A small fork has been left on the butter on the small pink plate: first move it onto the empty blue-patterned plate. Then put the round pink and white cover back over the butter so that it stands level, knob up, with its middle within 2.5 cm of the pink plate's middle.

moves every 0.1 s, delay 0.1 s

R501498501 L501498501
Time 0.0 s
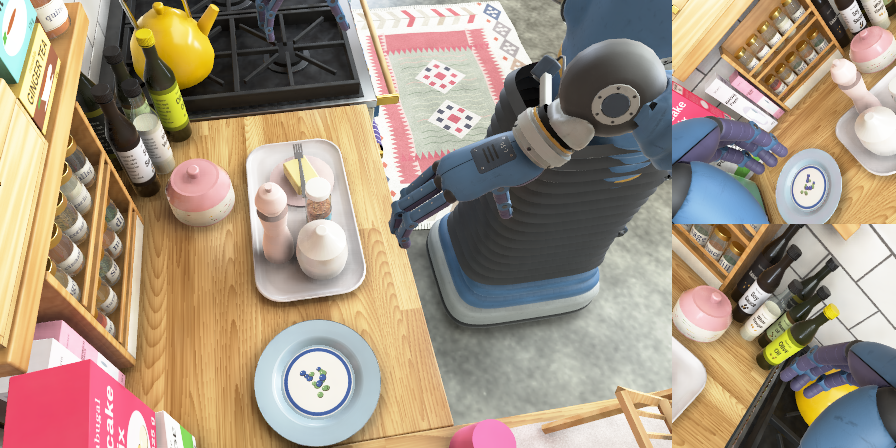C557 R487643452500600500401500486116t515473639i523611642m506611642r489611637e522639570 L536632340500600500599500514116t515527639i523389642m506389642r489389637e670610299

L501498502t500497501i500504500m500504500r500504500
L500498503t500494502i500507500m500507500r500507500
L500499505t500491502i500509500m500510500r500510500
L499499508t500490501i500510500m500510500r500510500
L498500510t500492503i500510500m500510500r500510500
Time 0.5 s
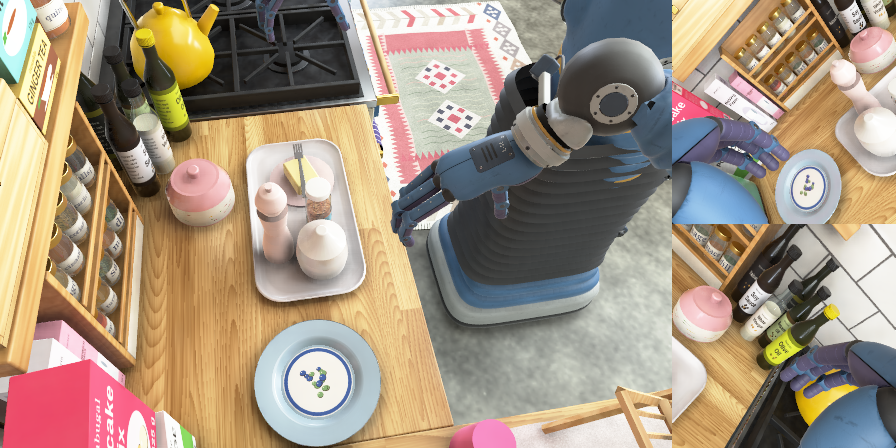C557 R487643452500600500401500486116t515473639i523611642m506611642r489611637e522638570 L535632341500600500599500514108t515520641i523397642m506397642r490396637e670610299

L497501512t500492501i500510500m500510500r500510500
L496501514t500489500i500510500m500510500r500510500
L494501516t500495498i500510500m500510500r500510500
L493502518t500497499i500510500m500511500r500510500
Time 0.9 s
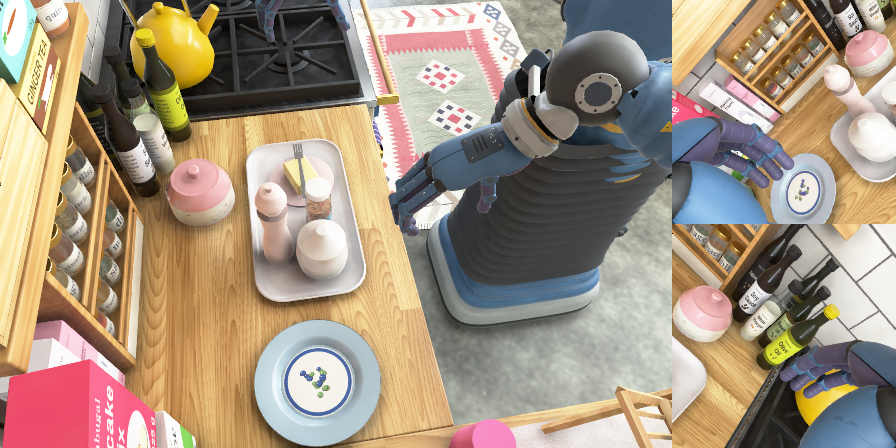C557 R487643452500600500401500486116t515473639i523611642m506611642r489611637e522638570 L534633345500600500599500514082t515507643i523411642m506410642r490410637e668606301

L492504520i500511500m500511500r500510500
L491505522t500492500i500511500m500511500r500511500
L490505524t500491501i500511500m500510500r500511500
L490506525t500490501i500510500m500510500r500510500
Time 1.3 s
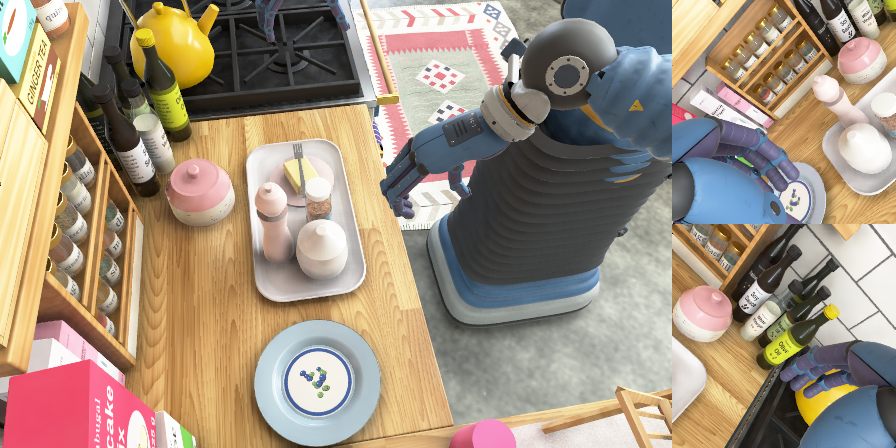C557 R487643452500600500401500486116t515473639i523611642m506611642r489611637e522638570 L530635353500600500599500514064t515504642i523425642m506425642r490424637e664600304

L489507526t500490501i500505500m500505500r500505500
L487508527t499490501i500505500m500505500r500505500
L486508529t499490501i500504500m500504500r500504500
L484509530i500501500m500501500
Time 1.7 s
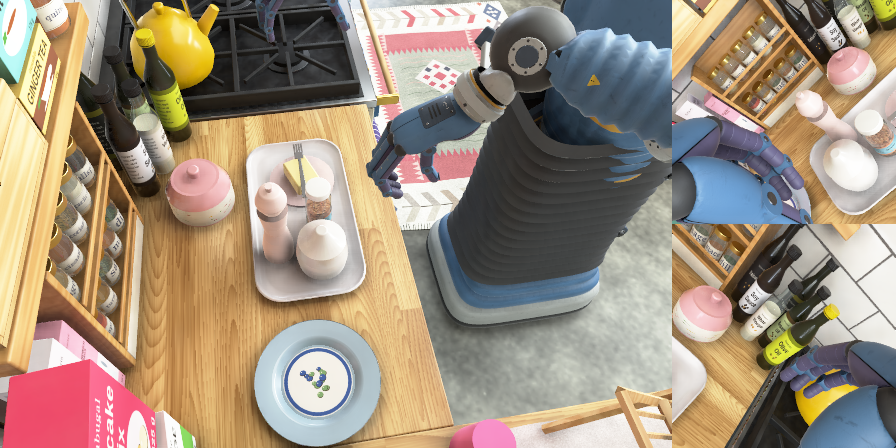C557 R487643452500600500401500486116t515473639i523611642m506611642r489611637e522638570 L524639364500600500599500514041t515490644i523435642m506434642r490434637e657593309

L482509530t501490501i499506498m500504499
L481510528t501500500i500501500m500501500
L481510526t500499499
L480511525t500494500i500502500m500501500
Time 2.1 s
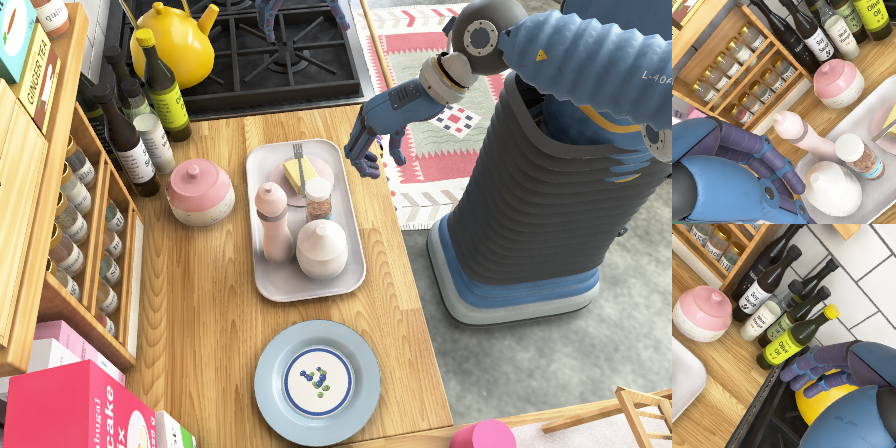C557 R487643452500600500401500486116t515473639i523611642m506611642r489611637e522638569 L516644376501600500599499514026t515480645i522440641m506439642r490437637e647584317

L480512527t500482500i499508497m500504498e468490516
L480513526t500501500i500498500m500499500e467494515
L480514523t500507500e465505507
L479515520e463511503
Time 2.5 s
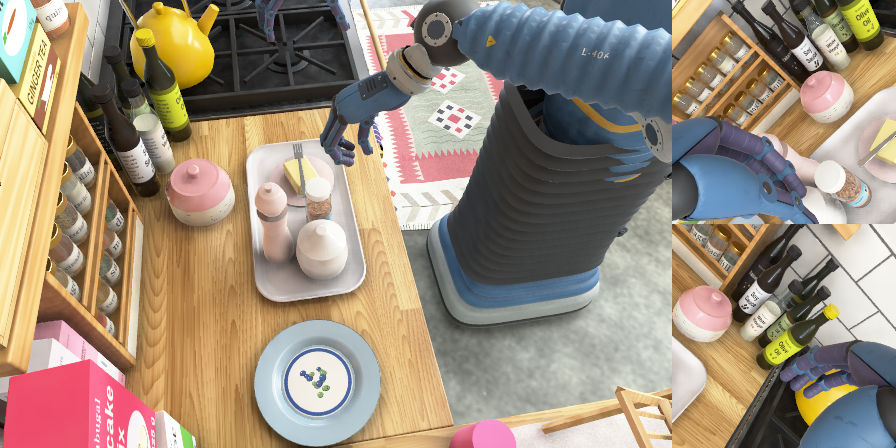C557 R487643452500600500401500486116t515473639i523611642m506611642r489611637e522638569 L507650387501600500599499514015t515471645i522443640m506440641r490437637e635579324

L478517519e461516500
L478517518e462516502
L479518516e463520500
L480519514e466520500
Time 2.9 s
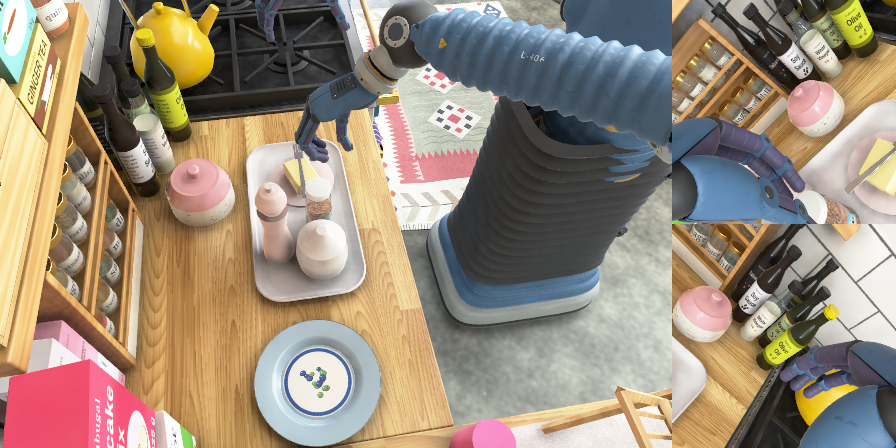C557 R487643452500600500401500486116t515473639i523611642m506611642r489611637e521638569 L498658395501600500599499514027t515480645i523437642m506438642r490437637e620584325

L482521511e469518502
L484522509e471522499
L487522507e475521498
L490522504e480515500
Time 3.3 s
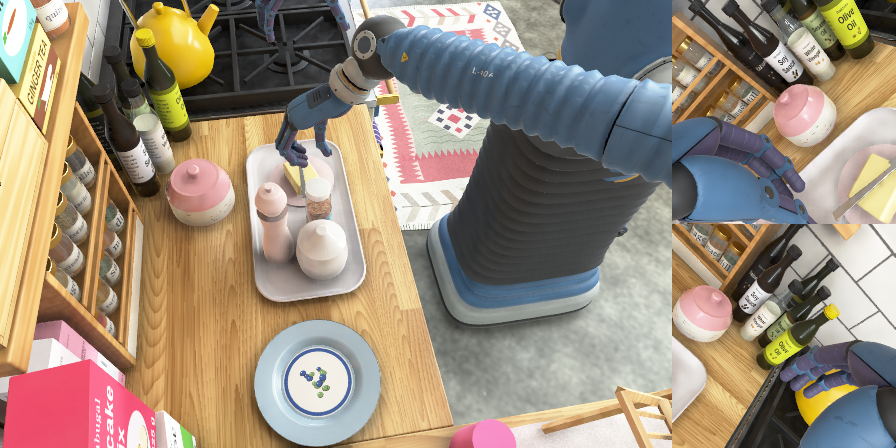C557 R487643452500600500401500486116t515473639i523611642m506611642r489611637e521638569 L489667399501600500599499514027t515480645i523437642m506438642r490437637e607592325

L492520502e484510502
L495519501e487509502
L497519499e489510501
L499517498
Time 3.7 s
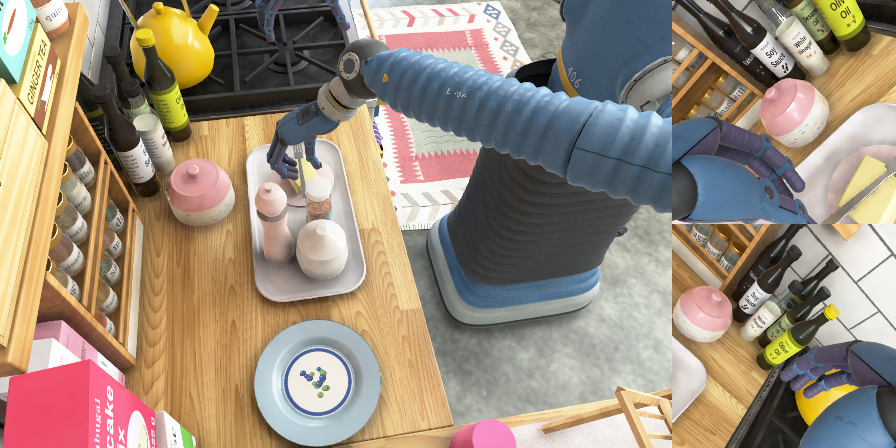C557 R487643452500600500401500486116t515473639i523611642m506611642r489611637e522638569 L485677400500600500599500514027t515480645i523437642m506438642r490437637e602597325

L500513498
L500510499
L500507500
L500504501
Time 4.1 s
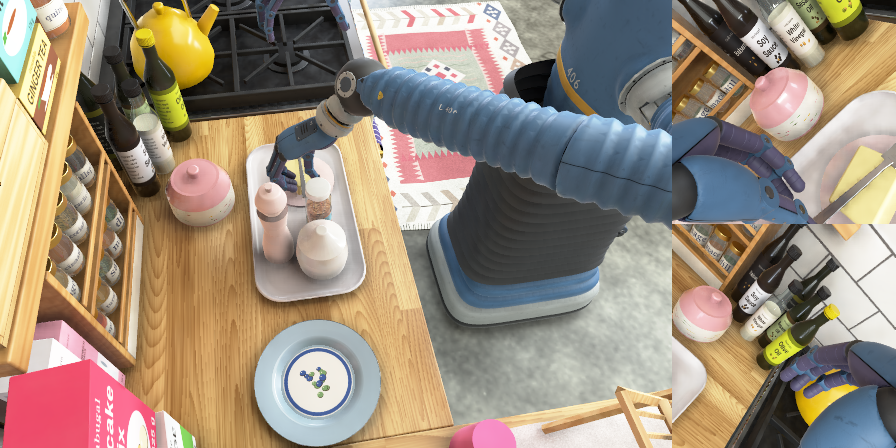C557 R487643452500600500401500486116t515473639i523611642m506611642r489611637e522638569 L484684399500600500599500514027t515480645i523437642m506438642r490437637e600599324

R501499502 L500502501
hold
L501499501
hold
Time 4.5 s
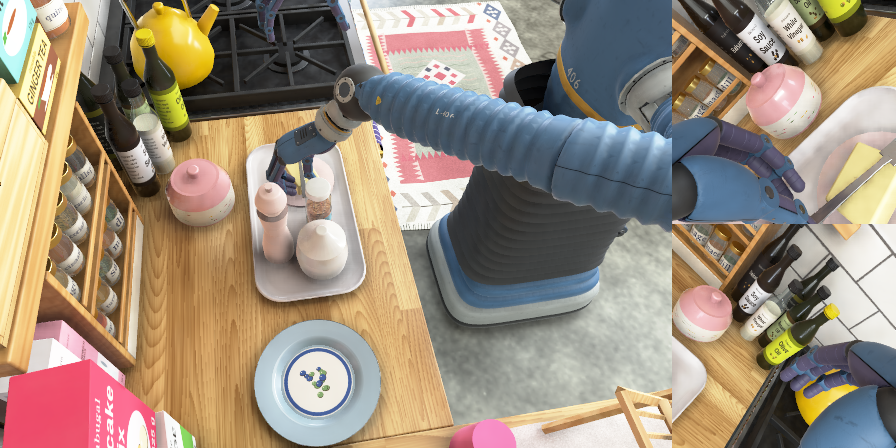C557 R487643452500600500401500486116t515473639i523611642m506611642r489611637e522638569 L484686399500600500599500514027t515480645i523437642m506438642r490437637e599600324

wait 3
L502497502
L502496502
hold
hold
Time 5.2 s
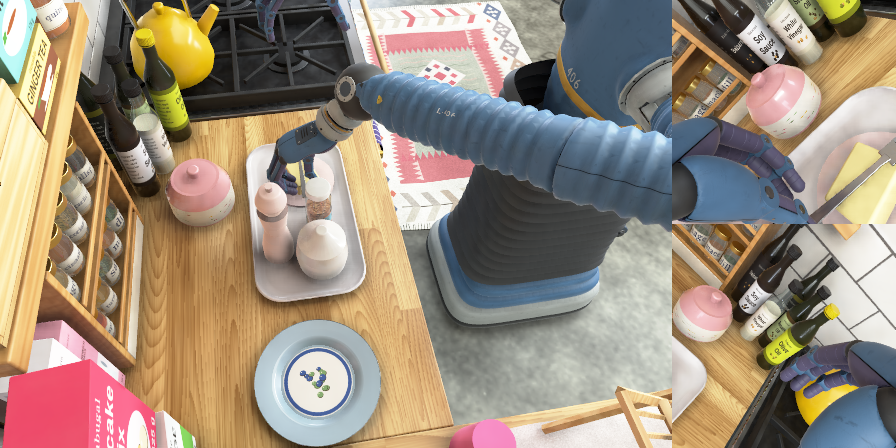C557 R487643452500600500401500486116t515473639i523611642m506611642r489611637e522638569 L484685399500600500599500514027t515480645i523437642m506438642r490437637e600600324

hold
L501499501
L502501501
L502504500
L502506499
L501507499
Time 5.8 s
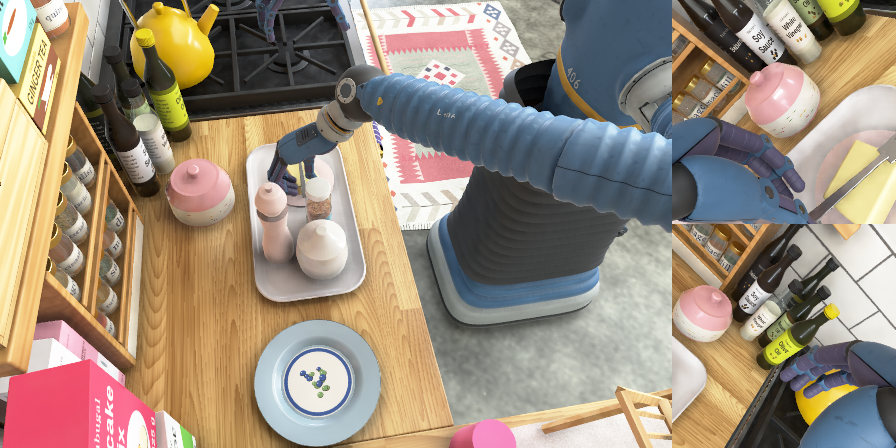C557 R487643452500600500401500486116t515473639i523611642m506611642r489611637e522638569 L485687399500600500599500514027t515480645i523437642m506438642r490437637e600600324

L501508500
L501508500
L501507500
L501505501
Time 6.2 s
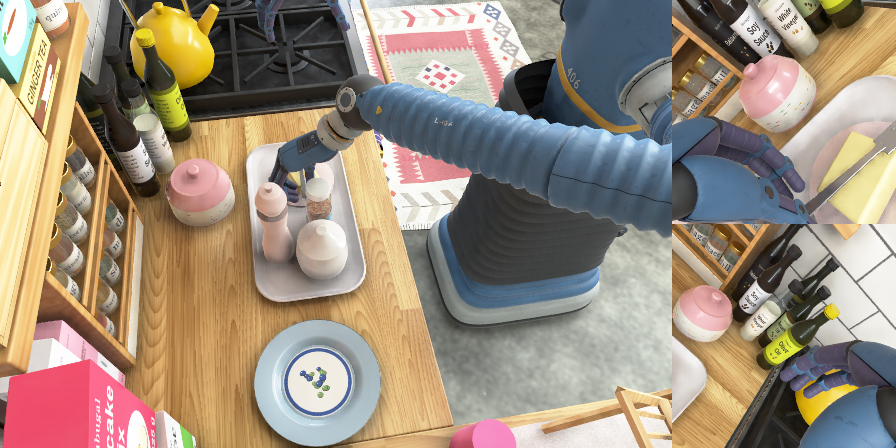C557 R487643452500600500401500486116t515473639i523611642m506611642r489611637e522638569 L485691398500600500599500514027t515480645i523437642m506438642r490437637e599601324

L501502502
L501500502
hold
hold
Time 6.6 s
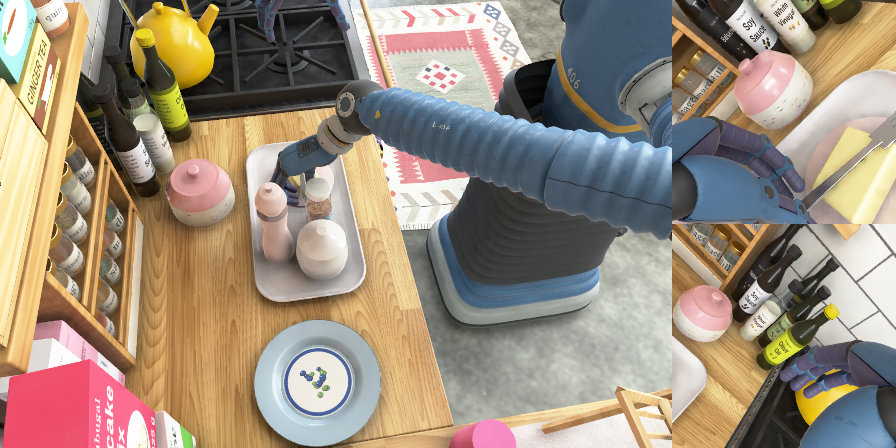C557 R487643452500600500401500486116t515473639i523611642m506611642r489611637e522638569 L485693398500600500599500514027t515480645i523437642m506438642r490437637e598602324

hold
Lt500498499i500503500m500503500r500503500
Lt500497499i500504500m500505500r500505500
Lt500496500i500504500m500505500r500505500
Lt500495500i500504500m500505500r500505500
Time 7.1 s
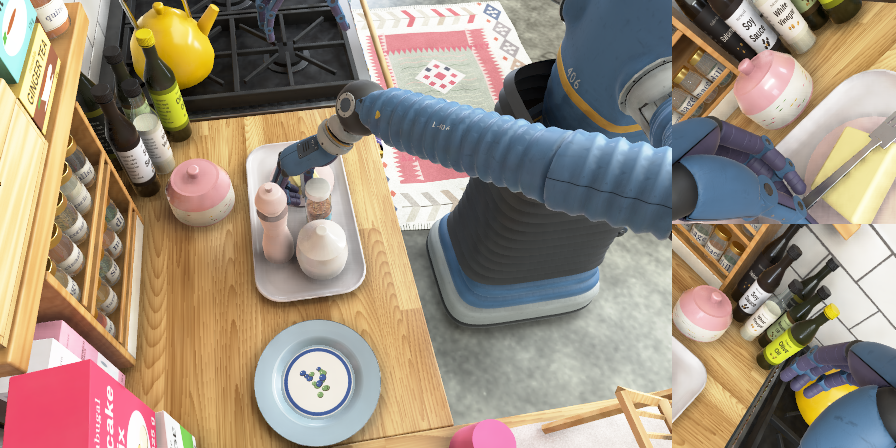C557 R487643452500600500401500486116t515473639i523611642m506611642r489611637e522638569 L485693398500600500599500514020t515476644i523441642m506441642r490441637e598602324

Lt500495500i500504500m500505500r500505500
Li500504500m500505500r500505500
Lt500496499i500504500m500505500r500505500
Lt500501500i500505500m500499500r500505500
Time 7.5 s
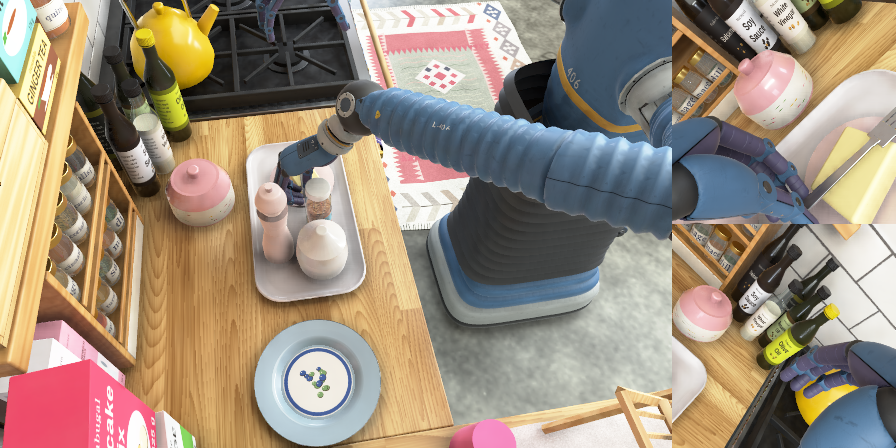C557 R487643452500600500401500486116t515473639i523611642m506611642r489611637e522638569 L485693398500600500599500514012t515473644i523445642m506447642r490447638e598602324

Lt500499500i500501500m500501499r500504500
Lt500494500i499502498m500503498
Lt500487500i499504498m500504499
Lt501485499i499506497m500505498
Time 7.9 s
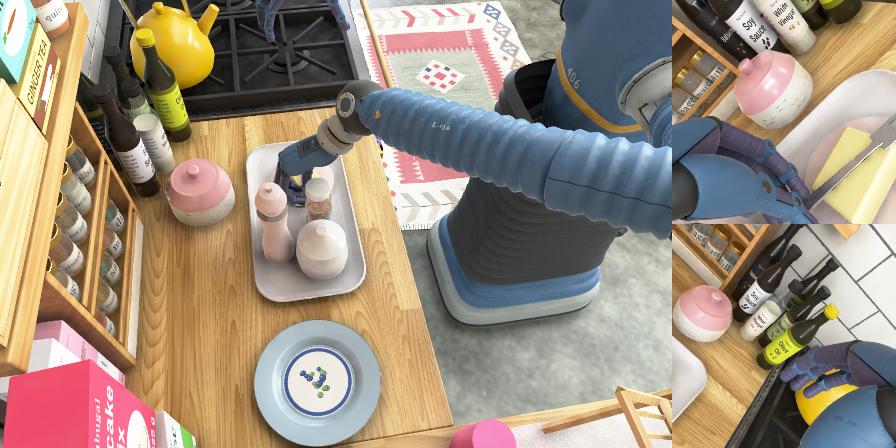C557 R487643452500600500401500486116t515473639i523611642m506611642r489611637e522638569 L485693398500600500599500514010t515472644i523447642m506447642r490452638e598602324

hold
Li499507497m500506497
hold
hold
L501497501
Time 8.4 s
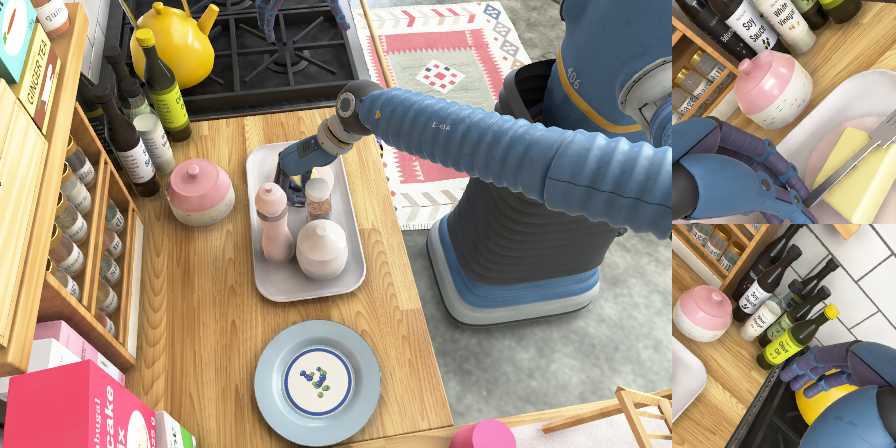C557 R487643452500600500401500486116t515473639i523611642m506611642r489611637e522638569 L485693398500600500599500514008t515470644i523447642m506447643r490452638e598602324

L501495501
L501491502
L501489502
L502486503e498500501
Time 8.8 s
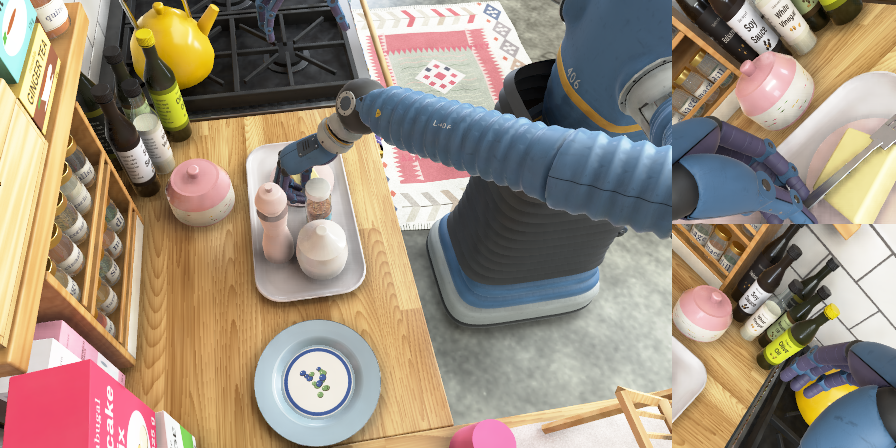C557 R487643452500600500401500486116t515473639i523611642m506611642r489611637e522638569 L485691398500600500599500514008t515470644i523447642m506447642r490452638e599601324

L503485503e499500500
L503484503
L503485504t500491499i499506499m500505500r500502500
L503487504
